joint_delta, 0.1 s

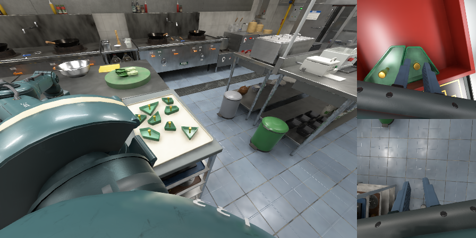R joints 108 55 -100 119 -100 79 -115, 477 -212 1018, 42 0 -91, 0 -100 0, 25. L joints 97 115 -108 38 86 -72 59, -52 851 878, -16 19 -97, 73 69 1, 25. Torso joints 372. Base. Head 50 42. Camera 83 64 1307, 48 57 -67, 77 -64 0

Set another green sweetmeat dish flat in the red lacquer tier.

R500501500500500499499500 L459505555513495477502500
